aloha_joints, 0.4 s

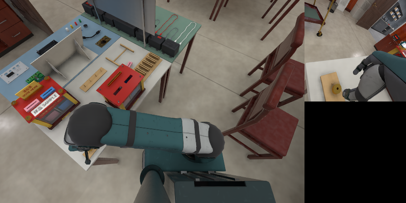R joints -88 56 103 -16 -2, 65 575 902, 2 0 -100, 1 100 0, 27, tips 15 17 124, 15 76 125, 6 43 74. Torso joints 788. Base. Head 0 66. Camera -1 174 1717, 41 0 -91, 0 -100 0
[-1.537, 0.980, 1.803, -0.285, -0.030, 0.29, 0.015, 0.017, 0.124, 0.015, 0.076, 0.125, 0.006, 0.043, 0.074, 0.788, 0.000, 0.000, 0.000, -0.001, 1.151]

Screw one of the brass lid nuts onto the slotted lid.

[-1.538, 1.092, 1.744, -0.344, -0.029, 0.28, 0.015, 0.017, 0.125, 0.015, 0.076, 0.125, 0.006, 0.044, 0.075, 0.789, 0.000, 0.000, 0.000, -0.002, 1.150]
